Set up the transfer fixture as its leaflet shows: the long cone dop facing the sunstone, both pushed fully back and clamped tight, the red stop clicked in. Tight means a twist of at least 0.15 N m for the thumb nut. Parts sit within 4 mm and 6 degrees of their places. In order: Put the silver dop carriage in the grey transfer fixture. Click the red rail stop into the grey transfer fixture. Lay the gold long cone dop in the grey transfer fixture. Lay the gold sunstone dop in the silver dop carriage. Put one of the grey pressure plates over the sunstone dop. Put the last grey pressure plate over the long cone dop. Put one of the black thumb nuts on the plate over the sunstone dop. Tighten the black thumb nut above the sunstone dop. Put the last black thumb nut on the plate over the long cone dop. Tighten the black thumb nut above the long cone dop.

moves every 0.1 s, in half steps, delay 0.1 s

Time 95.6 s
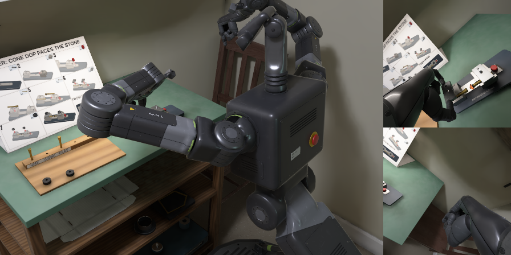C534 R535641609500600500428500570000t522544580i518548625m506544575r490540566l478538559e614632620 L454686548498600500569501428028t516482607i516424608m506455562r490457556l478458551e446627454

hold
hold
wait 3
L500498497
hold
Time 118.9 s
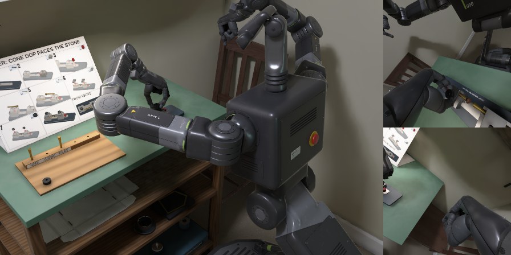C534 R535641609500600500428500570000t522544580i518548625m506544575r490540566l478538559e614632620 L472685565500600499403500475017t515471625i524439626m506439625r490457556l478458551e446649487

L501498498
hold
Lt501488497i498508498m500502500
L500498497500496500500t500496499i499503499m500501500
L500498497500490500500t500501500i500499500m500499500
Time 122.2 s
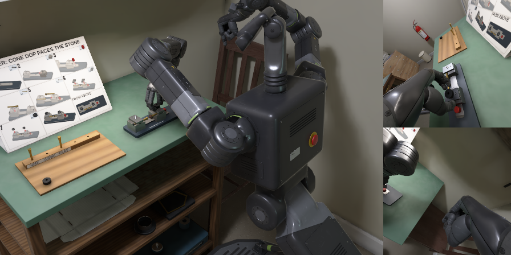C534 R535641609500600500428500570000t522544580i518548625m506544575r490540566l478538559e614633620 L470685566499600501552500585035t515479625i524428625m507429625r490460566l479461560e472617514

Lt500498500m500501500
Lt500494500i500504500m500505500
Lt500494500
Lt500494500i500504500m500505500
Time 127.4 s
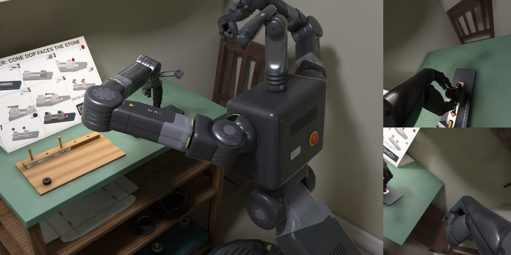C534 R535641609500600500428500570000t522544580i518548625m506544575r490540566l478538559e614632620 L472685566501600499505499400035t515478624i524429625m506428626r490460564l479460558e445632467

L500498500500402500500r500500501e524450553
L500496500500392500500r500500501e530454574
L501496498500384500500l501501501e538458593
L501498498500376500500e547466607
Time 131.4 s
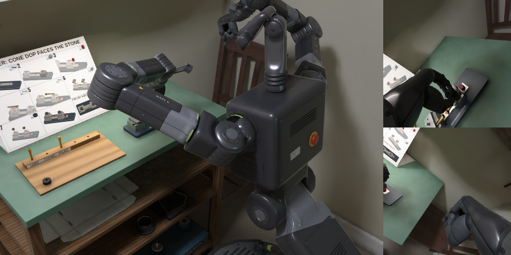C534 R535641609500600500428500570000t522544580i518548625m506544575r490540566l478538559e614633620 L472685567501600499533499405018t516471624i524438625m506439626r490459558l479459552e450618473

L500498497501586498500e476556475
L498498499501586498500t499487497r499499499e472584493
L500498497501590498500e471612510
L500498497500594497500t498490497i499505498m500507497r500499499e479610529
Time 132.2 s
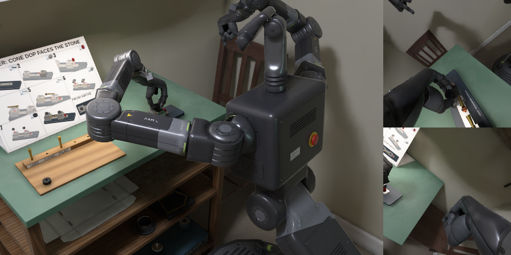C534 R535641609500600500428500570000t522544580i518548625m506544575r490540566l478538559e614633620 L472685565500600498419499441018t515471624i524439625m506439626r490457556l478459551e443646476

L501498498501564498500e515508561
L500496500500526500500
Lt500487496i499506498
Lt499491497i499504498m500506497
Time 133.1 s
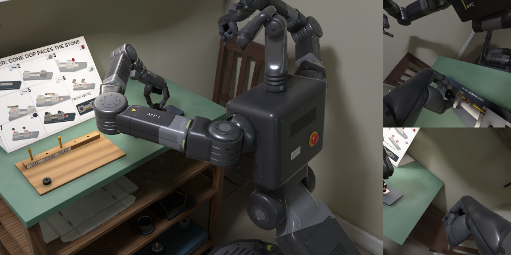C534 R535641609500600500428500570000t522544580i518548625m506544575r490540566l478538559e614632620 L472685565500600499403500475018t515472624i524439625m506439625r490457556l478459551e446648487

hold
L500496500502496501500
L501496498502490501500t500496499i499502499m500502499
L500496497500474500500t500501500i500499500m500499500
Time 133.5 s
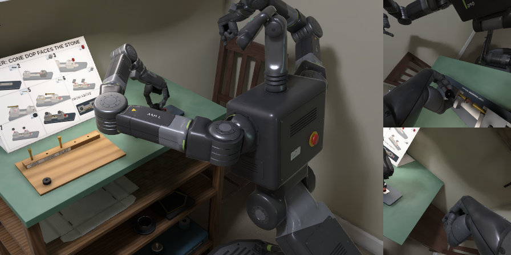C534 R535641609500600500428500570000t522544580i518548625m506544575r490540566l478538559e614632620 L472685565500600499404499474018t515472624i524439625m506439625r490457556l478459551e446648487

L500496497500456500500t500501500i500499500m500499500
L500496497500424500500t500502500i500498500m500499500
L500498497502400501500t500502500i500498500m500498500e486472419
L501498496500392500500t500504500i500496500m500496500e493450422
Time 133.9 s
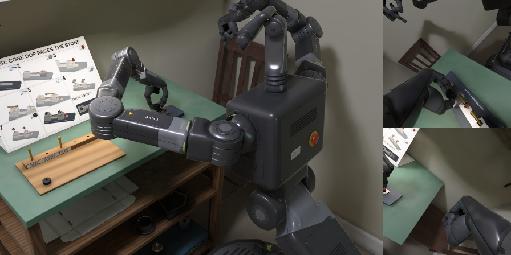C534 R535641609500600500428500570000t522544580i518548625m506544575r490540566l478538559e614632620 L472685566500600498419499441023t515474624i524436625m506437626r490457556l478459551e444647480

L503498497501396498500t500505500i500492500m500492500r500500503l500500503e501440439
L503498497501402498500t500503500r500501504l500501503
L501500498502406501500i500496500r500502507l501502506
L501498498502408501500r500501504l500501504
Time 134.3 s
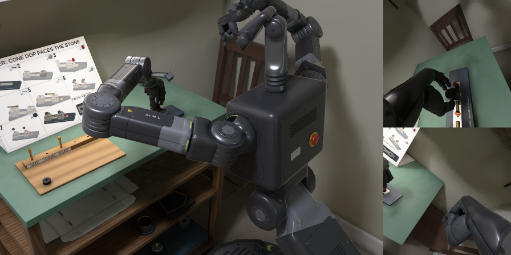C534 R535641609500600500428500570000t522544580i518548625m506544575r490540566l478538559e614633620 L471685566501600499475499403035t515478624i524428625m506429626r490458559l478459554e443637468

L503498500500408500500r500499503l500500503e519438518
L501498498501406498500r500500502l500500502e522442533
L501496498500402500500r500500502e525446551
L501500498500392500500e529458575
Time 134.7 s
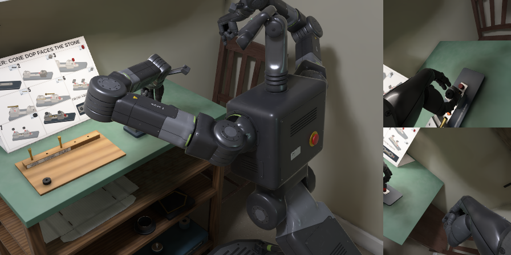C534 R535641609500600500428500570000t522544580i518548625m506544575r490540566l478538559e614632620 L471685567501600500535499406035t515478624i524428625m506428626r490459564l478460558e447626470

L500496500500384500500r500501501l501500501e540458594
L500496500500378500500r500501501e548464606
L501498498499376502500r500501501e551476608
L503498497497376500500e552490607
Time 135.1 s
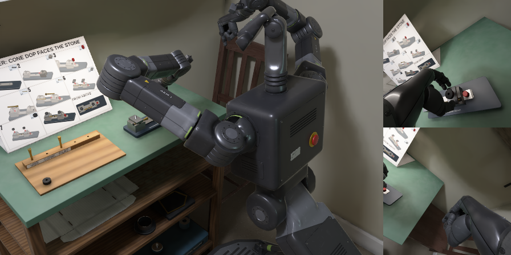C534 R535641609500600500428500570000t522544580i518548625m506544575r490540566l478538559e614633620 L470685567502600501590499457035t515478624i524428625m506428626r490460565l479460559e454618485

L503498497497374500500e551502598
L503500497498376499500e547512587
L501502496498376499500e554504580
L501498496498376499500e561490568
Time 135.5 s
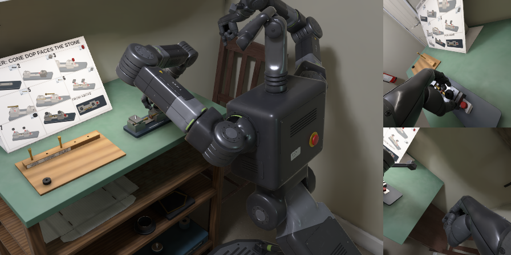C534 R535641609500600500428500570000t522544580i518548625m506544575r490540566l478538559e614633620 L469685567500600502593499537035t515478624i524428625m506428626r490460566l479460559e463618504

L503498497498386499500e550500556
L503496500500426500500
hold
hold
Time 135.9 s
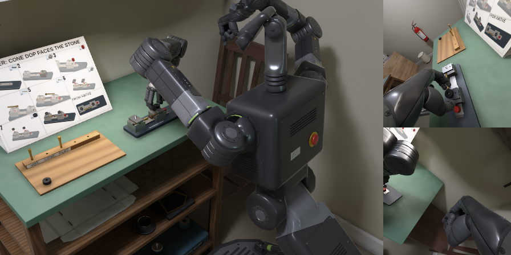C534 R535641609500600500428500570000t522544580i518548625m506544575r490540566l478538559e614633620 L470685566499600501553499585035t515478624i524428625m506428626r490460566l479460559e472617514

hold
hold
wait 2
L501500496
hold
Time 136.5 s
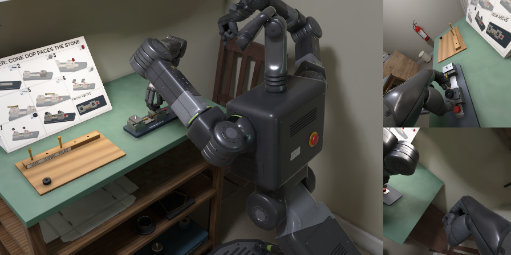C534 R535641609500600500428500570000t522544580i518548625m506544575r490540566l478538559e614633620 L470685566499600501553499585035t515478624i524428625m506428626r490460566l479460559e472618514

hold
hold
Lt500497500i500504500m500504500
Lt500496500i500505500m500506500
Lt500496500i500505500m500506500
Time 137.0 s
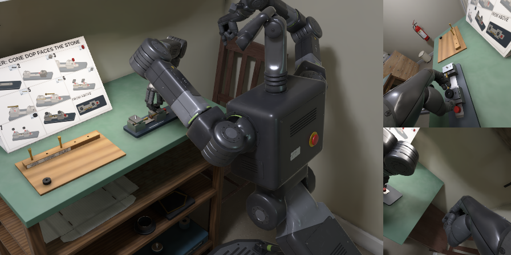C534 R535641609500600500428500570000t522544580i518548625m506544575r490540566l478538559e614633620 L470686566499600501553499585034t515477624i524429625m506429626r490460566l479460559e472618514

Lt500496500i500505500m500506499
Lt500497500i500505500m500506499
Lt500497500i500505500m500505500
Lt500496500i500506500m500499500
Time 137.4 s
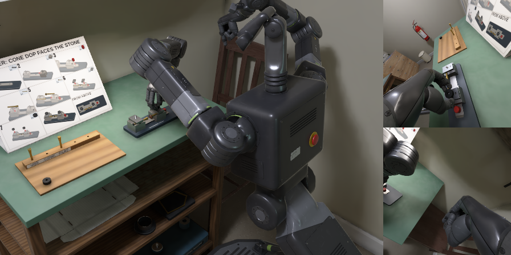C534 R535641609500600500428500570000t522544580i518548625m506544575r490540566l478538559e614633620 L470686566499600501553499585022t515473624i524436626m506437625r490460566l479460559e472618514

Lt500498499i499502499m500501499
Lt501493498i499503498m500504498r500500499l500500499
Lt501490497i499504498m500506498r500500497l500500497
L500498497500502500500t501491498
L500496497500516500500i499505499r500500497l501500497
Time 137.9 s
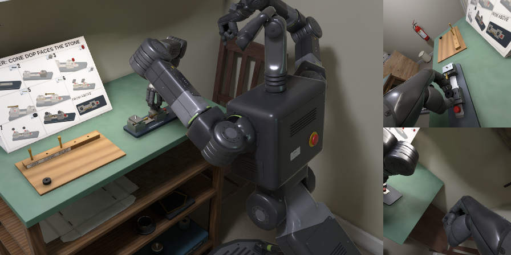C534 R535641609500600500428500570000t522544580i518548625m506544575r490540566l478538559e614633620 L470686566500600501553499585019t515471624i524438625m506438625r490460565l479460558e472618514

L500496497500538500500r500500497
L500498497500570500500r500500497l501499498
L501498498500594500500r500500497l500500498e483472461
L501498498500608500500e476468444
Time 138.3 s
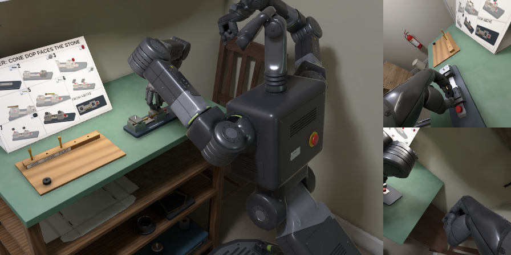C534 R535641609500600500428500570000t522544580i518548625m506544575r490540566l478538559e614633620 L470686566500600501571500570019t515471624i524438625m506438625r490460561l479460555e471616511

L500496497500612500500t500490497m500505498r500499497l500500498e468474435
L500498497500614500500t500488497i499506498e458486425
L500496497501612498500t500487497i499507498m500506498l500499498e453494415
L501498498501612498500r499499499e449506410
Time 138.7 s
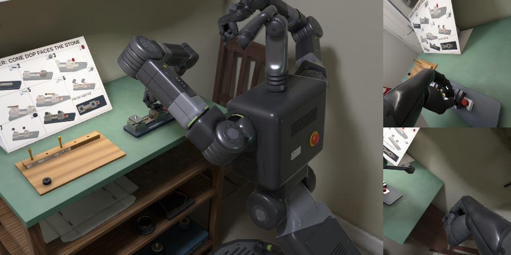C534 R535641609500600500428500570000t522544580i518548625m506544575r490540566l478538559e614632620 L470686567501600500600499504018t516471624i524438625m506439625r490459557l479460552e465611500

L501496498501612498500l500499499e449516404
L501496498502614501500t500487496r500498499e450528403
L500496497502610501500e453538408
L501498496500606500500e459544418
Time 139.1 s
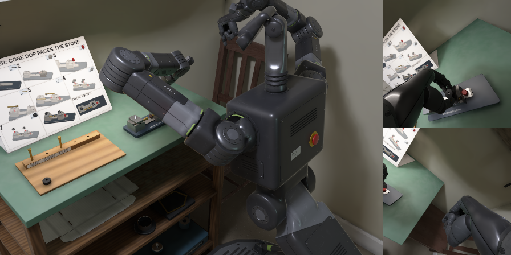C534 R535641609500600500428500570000t522544580i518548625m506544575r490540566l478538559e614633620 L471686567501600500575499434018t515471624i524438625m506439625r490458556l478459551e455613482

L501498496501602498500e467544432
L500498497501594498500
L500498497501588498500
L500498497501586498500e474570484
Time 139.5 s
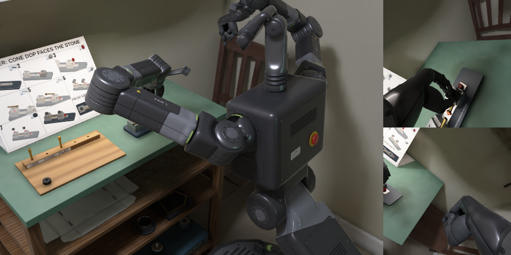C534 R535641609500600500428500570000t522544580i518548625m506544575r490540566l478538559e614632620 L472686567500600499517499401018t515470624i524438625m506438625r490457556l478459551e448621469

L501496498500588497500e470600502
L500498497498590499500e475612521
L501498496500600500500e487594541
L501498496500606500500e499562561
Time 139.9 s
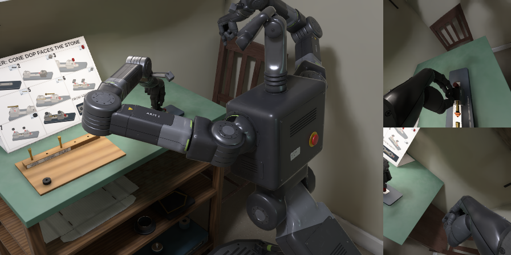C534 R535641609500600500428500570000t522544580i518548625m506544575r490540566l478538559e614632620 L472685566501600499460499408018t515471624i524438625m506438625r490457556l478459551e443638469

L503498497500612500500e508538582
L503498500500612500500e518524595
L504498498501586498500e518512576
L503498497500544500500
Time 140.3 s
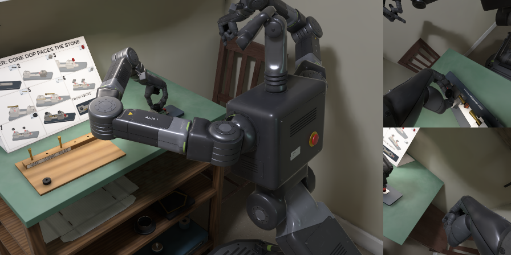C534 R535641609500600500428500570000t522544580i518548625m506544575r490540566l478538559e614632620 L472686565500600499410499457018t515471624i524438625m506438625r490457556l478459551e445647482

L501498496
hold
L501498496500500500500
hold
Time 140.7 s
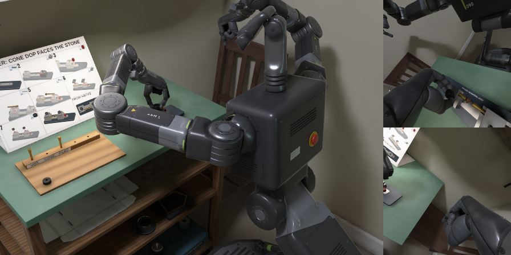C534 R535641609500600500428500570000t522544580i518548625m506544575r490540566l478538559e614632620 L472686565500600499403500475018t515471624i524438625m506439625r490457556l478459551e446648487

hold
L500498497500496500500t500492498i499504499m500504498
L500498497500488500500t500498500i500501500m500501500
L500498497500474500500t500501500i500499500m500499500
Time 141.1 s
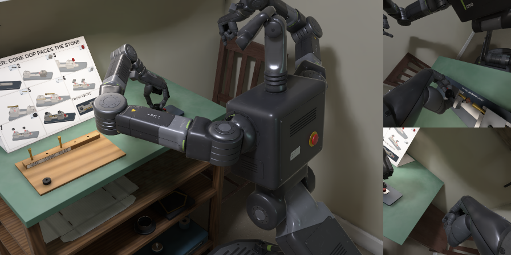C534 R535641609500600500428500570000t522544580i518548625m506544575r490540566l478538559e614632620 L472686565500600499403500475018t515471624i524438625m506439625r490457556l478459551e446648487

L500498497502454501500t500501500i500499500m500499500
L500498497500424503500t501501500i500498500m500498500
L498498499499398502500t501502500i500497500m500497500e487472420
L500496497500392500500t500506500i500492500m500491500r500501502l500501501e494450425
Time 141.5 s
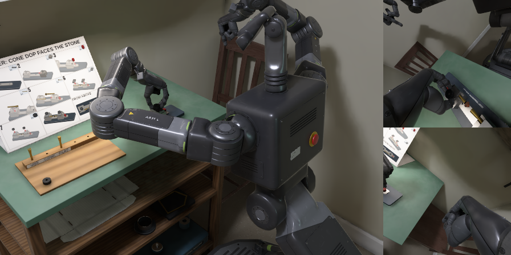C534 R535641609500600500428500570000t522544580i518548625m506544575r490540566l478538559e614633620 L472686565500600499415499448022t514473624i524436626m506437626r490457556l478459551e444647480

L501496498503396500500t500505500r500503503l501503503e501440439
L501496498503404500500t500503500m500495500r500502506l500502505e506442458
L503496500503408500500r500501504e511444480
L501498498501408498500l500500502e514446499
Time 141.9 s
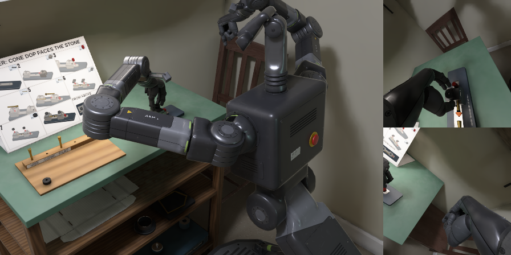C534 R535641609500600500428500570000t522544580i518548625m506544575r490540566l478538559e614633620 L472686566500600499467499406035t514478624i524429626m506428626r491460560l479461554e443637468

L503496500500408500500r500500502l501500502e519438518
L501498498500404500500e522442536
L501496498500402500500r500500502e524450553
L501498498500394500500r500500502l500500502e529458575
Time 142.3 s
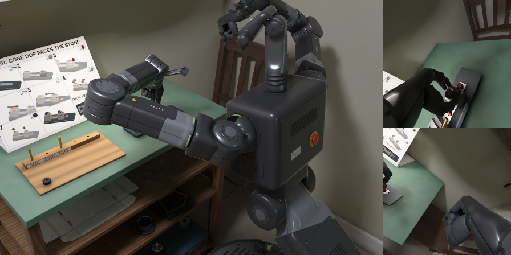C534 R535641609500600500428500570000t522544580i518548625m506544575r490540566l478538559e614632620 L471685567501600499528499404036t514479624i524429626m506428626r491460563l479461557e447626470

L500496500500384500500e540458594
L501500498499376502500r500500502e548464609
L501500498499374502500l500500501e551478611
L501494498499374502500e554488605
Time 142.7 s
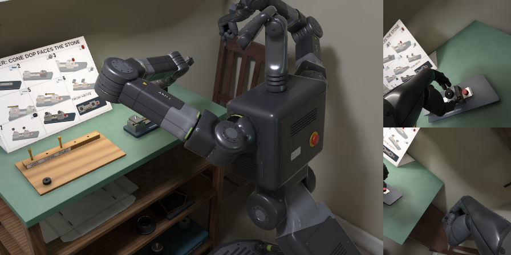C534 R535642609500600500428500570000t522544580i518548625m506544575r490540566l478538559e614633620 L471686567502600501585499448036t514479624i524429626m506428626r491460565l479461559e453619485

L503498497497374500500e551502598
L501500496498376499500e548514590
L501498496498376499500e555500578
L502500494498376499500e560492569
